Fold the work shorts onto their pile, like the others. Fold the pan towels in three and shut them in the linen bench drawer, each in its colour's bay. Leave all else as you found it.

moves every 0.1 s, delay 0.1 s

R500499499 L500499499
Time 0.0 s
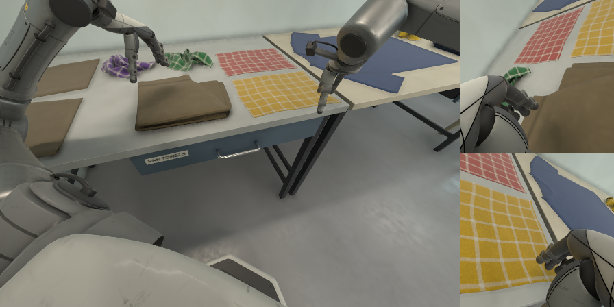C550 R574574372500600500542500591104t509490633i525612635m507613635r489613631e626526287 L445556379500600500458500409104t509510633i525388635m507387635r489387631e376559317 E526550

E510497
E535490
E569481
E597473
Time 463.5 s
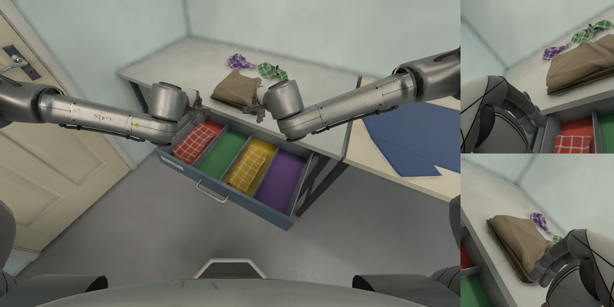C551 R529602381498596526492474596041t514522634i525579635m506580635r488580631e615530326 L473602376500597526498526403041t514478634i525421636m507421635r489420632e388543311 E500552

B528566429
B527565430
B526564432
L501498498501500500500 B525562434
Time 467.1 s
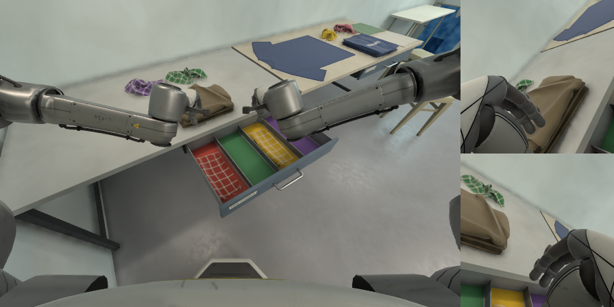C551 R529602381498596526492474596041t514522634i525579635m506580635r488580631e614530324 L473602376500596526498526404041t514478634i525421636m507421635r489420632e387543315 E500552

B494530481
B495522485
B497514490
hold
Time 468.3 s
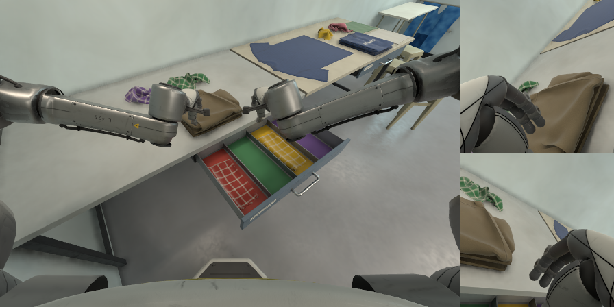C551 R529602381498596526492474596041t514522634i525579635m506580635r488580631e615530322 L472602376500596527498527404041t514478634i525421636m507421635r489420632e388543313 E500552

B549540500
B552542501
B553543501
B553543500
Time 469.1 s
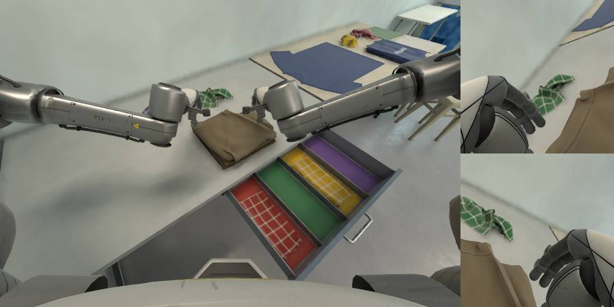C551 R529602380498597526492474596041t514522634i525579635m506580635r488580631e614530323 L473602376500596526498526404041t514478634i525421636m507421635r489420632e387543314 E500552

B539532500
B533527500
B527522500
B521517500
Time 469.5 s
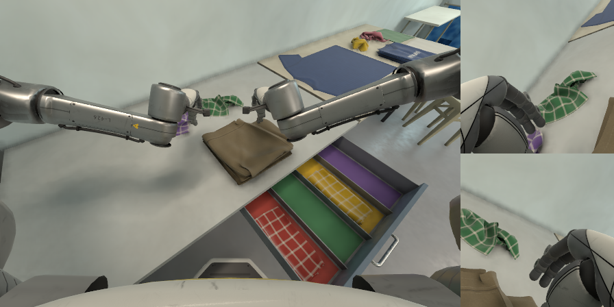C552 R529602380498597526492474596041t514522634i525579635m506580635r488580631e616530321 L473602376501596526498526404041t514478634i525421636m507421635r489420632e388543313 E500552

B513511500
hold
hold
hold
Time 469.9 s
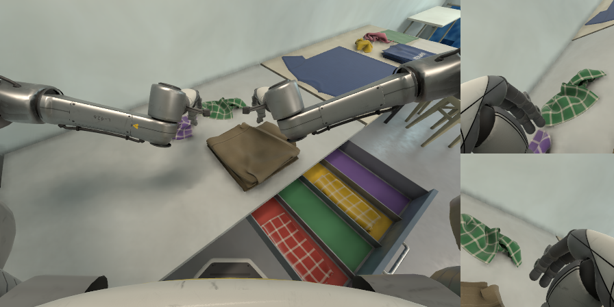C552 R529602380498597526492474596041t514522634i525579635m506580635r488580631e615530323 L473602375501596526498526404041t514478634i525421636m507421635r489420632e387543314 E500552

hold
hold
hold
hold
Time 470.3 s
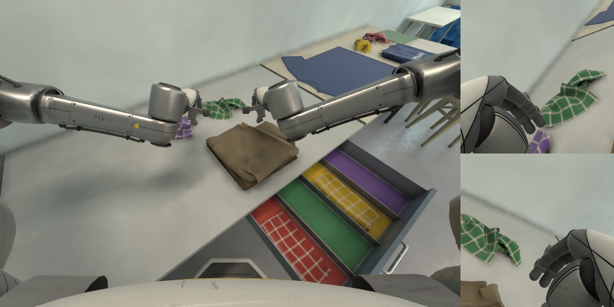C551 R529602381498596526492474596041t514522634i525579635m506580635r488580631e614530324 L473602376500596526498526404041t514478634i525421636m507421635r489420632e386543315 E500552

hold
hold
hold
R497500503t500501500i500499500m500499500r500498500
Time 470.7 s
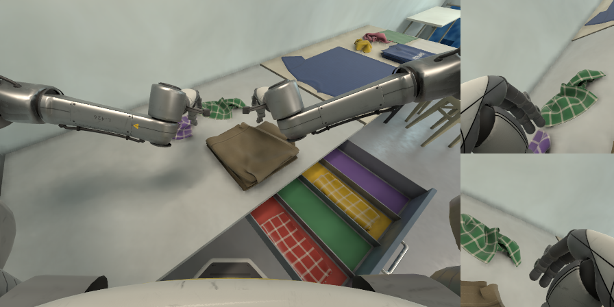C551 R529602381498596526492474596041t514522634i525579635m506580635r488580631e614530324 L473602376500596526498526404041t514478634i525421636m507421635r489420632e386543315 E500552

R493500508499500500500t501504500i500495500m500495500r500495500
R490499513498500500500r500495500
R488499518498500500500t501504500i500495500m500495500r500496500
R485501522497500500500t500499500i501500500m500499500
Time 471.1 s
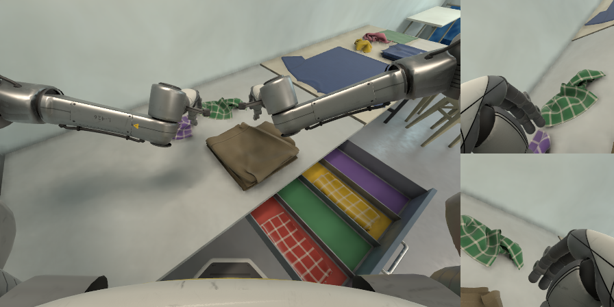C551 R526602385498597524492476597033t515526634i525575635m506575635r488575631e611530325 L473602376500596526498526404041t514478634i525421636m507421635r489420632e386543315 E500552

R483502525497500500500t500505499i500497499m500498499e477498512
R483502524497500500500t500500501i500499500m500499500
R484502523497500500500t500501500
R485503522498499500500t500508498i499496499m500497499
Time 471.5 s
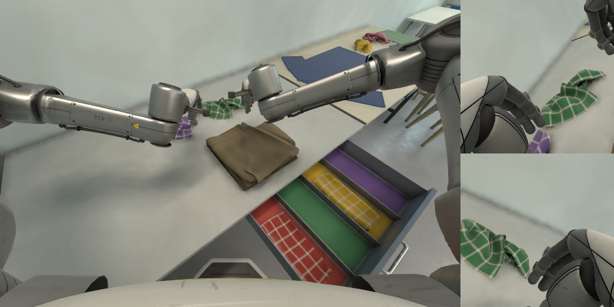C551 R519604395498598519492481598029t515528634i525573635m506573635r488574631e602529330 L473602376500596526498526404041t514478634i525421636m507421635r489420632e387543315 E500552

R485505521498499500500t500501500i500500501m500499500
R486507520497500500500i500501500
R486507520497500500500m500501501
R487507520498500500500e476507508
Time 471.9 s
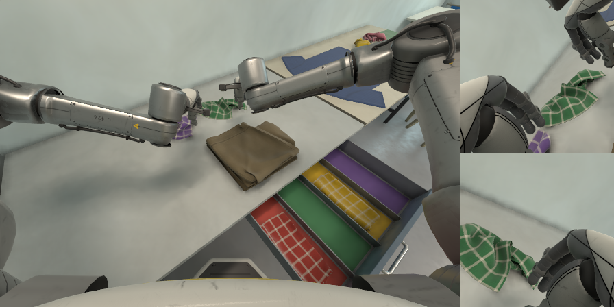C551 R511607406499599513491487599027t515529634i525573635m506572635r488574631e590532334 L473602376500596526498526404041t514478634i525421636m507421635r489420632e387543315 E500552

R488508519498500500500e474507508
R489509517497500500500
R490510516497500500500
R491512516498500500500
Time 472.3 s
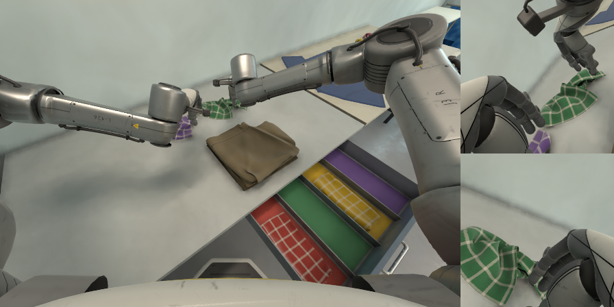C551 R506611413499600509491491599028t515529634i525573635m506572635r488574631e583534336 L473602376500596526498526404041t514478634i525421636m507421635r489420632e387543315 E500552

R491513515498500500500
R491516513497500500500
R492519512497500500500
R493521510498500500500
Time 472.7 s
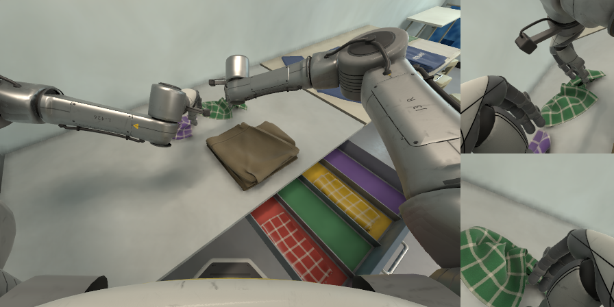C551 R501619420499600503490497600028t515529634i525573635m506572635r488574631e571541339 L473602376500596526498526404041t514478634i525421636m507421635r489420632e387543315 E500552

R494520507498500500500e478517502
R496515504
R498510502500500500500
R500505500
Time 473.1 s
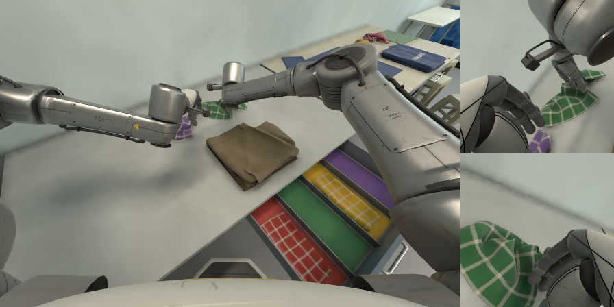C551 R499626422500600500490500600028t515529634i525573635m506572635r488574631e566546339 L473603376500596526498526404041t514478634i525421636m507421635r489420632e387543315 E500552

hold
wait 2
R501499499
R501500499
R501503499
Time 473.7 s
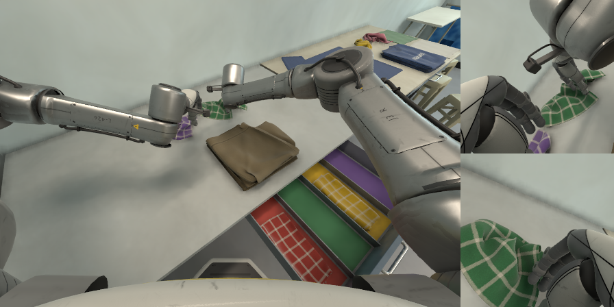C551 R499627423500600501490499600028t515529634i525573635m506572635r488574631e565547339 L473603376500596526498526404041t514478634i525421636m507421635r489420632e387543315 E500552

R500506499
R500509499
R500511499500500499500
R500514499
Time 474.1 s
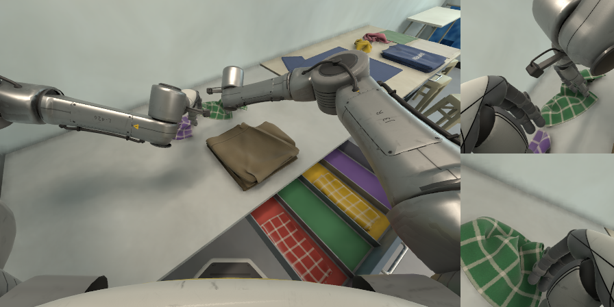C551 R499629423500600501490499600028t515529634i525573635m506572635r488574631e564549339 L473603376500596526498526404041t514478634i525421636m507421635r489420632e387543315 E500552

R500514499
R500513499
R500511499
R501508499
